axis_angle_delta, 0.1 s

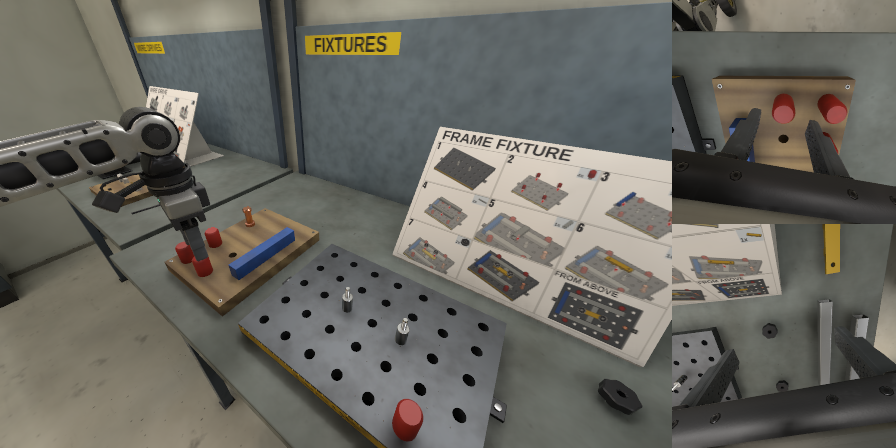R 432 -340 216, 0 0 -100, -20 -98 0, 110. L 393 403 95, 0 0 -100, 50 87 0, 52. Base. Head 19 34. Camera 124 29 399, 78 27 -56, 32 -95 0

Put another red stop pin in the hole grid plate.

right position: 0.0 0.0 0.0
left position: 0.0 0.0 -2.2; rotation: 0.41 0.88 0.24 0.1
